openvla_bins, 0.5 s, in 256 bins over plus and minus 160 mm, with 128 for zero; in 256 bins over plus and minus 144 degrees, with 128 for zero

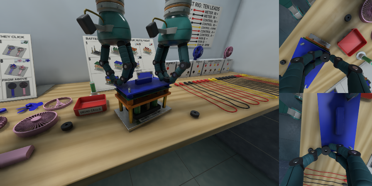R 89 -50 289, 0 91 42, -56 -35 75, 15, tips 0 -17 145, 12 16 146, -12 14 145. L -63 -43 272, 0 91 42, -88 -20 43, 17, tips 0 18 145, 12 -16 146, -12 -15 146. Head -6 25. Camera 200, 0 -91 -42

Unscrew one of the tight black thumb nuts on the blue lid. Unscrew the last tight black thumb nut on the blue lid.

127 128 128 128 107 118 39 128 117 131 128 135 130 128 133 129 128 128 128 128 107 118 42 128 140 132 128 121 130 128 121 130 128 128
